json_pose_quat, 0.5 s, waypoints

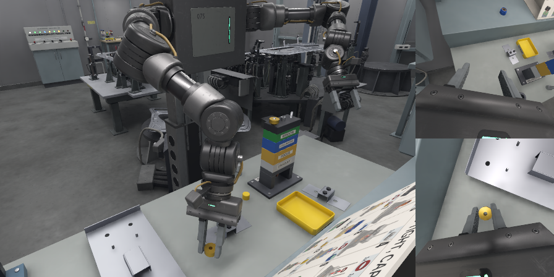R 648 -451 65, 21 -32 -93, -84 -54 0, 27. L 582 235 218, 62 -36 -70, -50 -86 0, 66. Base. Camera 953 -681 528, -71 54 -45, 61 79 -2
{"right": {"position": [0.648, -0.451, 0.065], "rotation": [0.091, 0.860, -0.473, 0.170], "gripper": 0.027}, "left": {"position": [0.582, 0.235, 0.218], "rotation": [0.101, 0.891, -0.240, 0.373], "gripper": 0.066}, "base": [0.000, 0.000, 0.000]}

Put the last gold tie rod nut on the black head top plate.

{"right": {"position": [0.654, -0.313, 0.202], "rotation": [0.054, 0.944, -0.271, 0.182], "gripper": 0.019}, "left": {"rotation": [0.101, 0.891, -0.241, 0.373]}}
